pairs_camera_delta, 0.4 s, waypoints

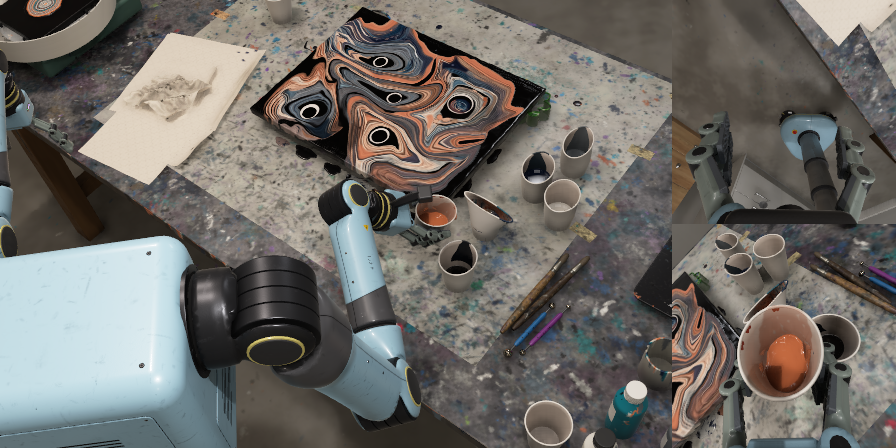R 183 -4 1456, 74 12 66, 15 93 -35, 49. L -567 -132 1512, 11 58 81, 99 -14 -4, 104. Camera 2124, -11 -58 -81

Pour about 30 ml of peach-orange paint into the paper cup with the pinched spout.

R: position x=-26 y=+8 z=-3 rotation rx=-4.9 ry=-1.9 rz=-17.2 grip=-4 | L: position x=+0 y=+0 z=+0
